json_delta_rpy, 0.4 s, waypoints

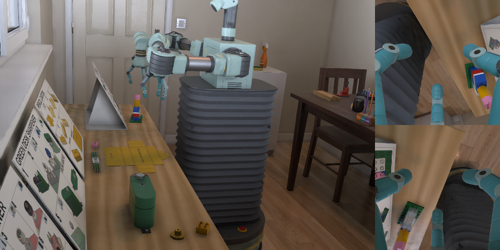R 385 -409 153, 2 -3 -100, -98 21 -2, 76, tips 0 -46 147, 39 23 146, -40 23 147. L 367 41 183, 2 0 -100, 100 5 2, 76, tips 0 46 147, 40 -23 147, -39 -23 147. Base. Camera 686 1840 598, -25 -92 -29, -97 24 7

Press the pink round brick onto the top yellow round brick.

{"right": {"position": {"x": 0.0, "y": 0.1, "z": -0.3}, "rotation": {"roll": -0.1, "pitch": 0.0, "yaw": 0.0}, "grip": 0.54, "thumb": {"thumb_x": 0.0, "thumb_y": -0.5, "thumb_z": -0.7}, "index": {"index_x": 0.2, "index_y": 0.0, "index_z": -0.3}, "middle": {"middle_x": 0.1, "middle_y": -0.4, "middle_z": 0.0}}, "left": {"position": {"x": -15.3, "y": 79.6, "z": 2.5}, "rotation": {"roll": 0.0, "pitch": 1.0, "yaw": 3.7}, "grip": 0.54, "thumb": {"thumb_x": 0.0, "thumb_y": 0.6, "thumb_z": 0.0}, "index": {"index_x": 0.4, "index_y": -0.1, "index_z": 0.0}, "middle": {"middle_x": 0.1, "middle_y": 0.2, "middle_z": 0.0}}, "base": {"forward": 0.0, "left": 0.2, "turn_left": 0.0}}
